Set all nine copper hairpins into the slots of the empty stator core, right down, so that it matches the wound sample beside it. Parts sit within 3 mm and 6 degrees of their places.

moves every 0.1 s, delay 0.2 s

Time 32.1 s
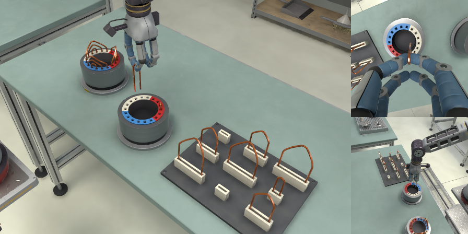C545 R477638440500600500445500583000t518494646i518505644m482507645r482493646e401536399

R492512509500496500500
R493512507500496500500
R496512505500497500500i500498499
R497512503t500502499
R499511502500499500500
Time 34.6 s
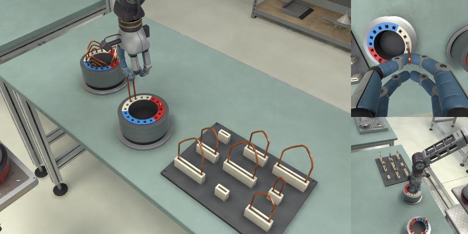C545 R471652446500600500436500577000t518495645i518505645m482507645r482493646e404538404

R500503500
R500503500
R500503500t500501500i500498500
R500503500
hold
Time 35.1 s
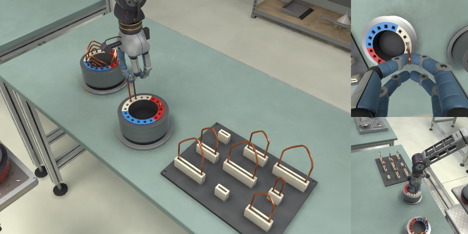C545 R471654446500600500436500577000t518495645i518505644m482507645r482493646e404538404

Ri500499499
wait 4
R501501499
R501503499i500498500
R501504498
R501505498
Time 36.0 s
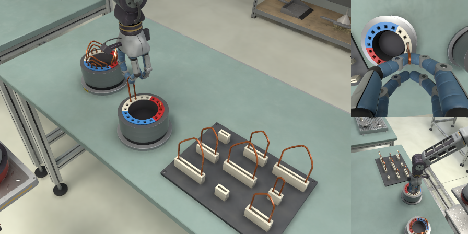C545 R471654446500600500436500577000t518495645i518506645m482507645r482493646e405538405

R501507499
R501508499i500499499
R500509499
R500510500
R500511500
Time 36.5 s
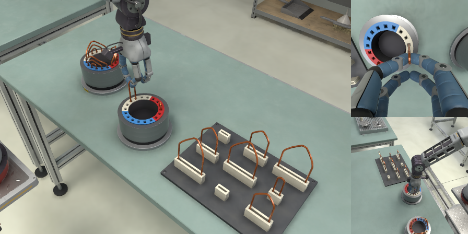C545 R472658445500600500436500577000t518495645i518506645m482507645r482493646e407539405

R500511499
R500510500
R500510500
R499510500
R499509500
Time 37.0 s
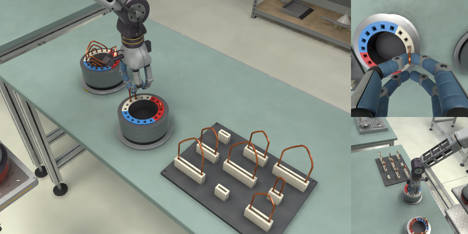C545 R472663445500600500436500577000t518495645i518506645m482507645r482493646e409541407

R500508500
R501508500
R501507501
R500504501
R500502500
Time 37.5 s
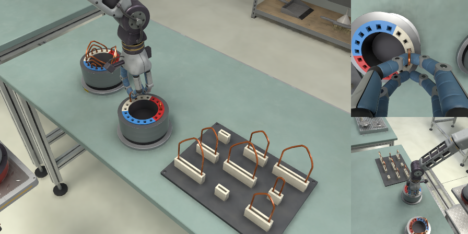C545 R472668445500600500436500577000t518495645i518506645m482507645r482493646e412542409

R500502500
hold
hold
hold
Rt500492501i500507502m500505501r500495501
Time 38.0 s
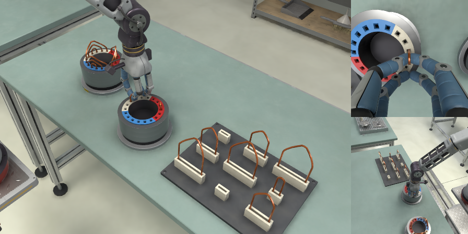C545 R472670445500600500436500577000t518495645i518505645m482507645r482493646e413543409

Rt500488501i500511502m500509501r500491501
Rt500488501i500512502m500510501r500490501
hold
hold
Ri500501500
Rt500501500
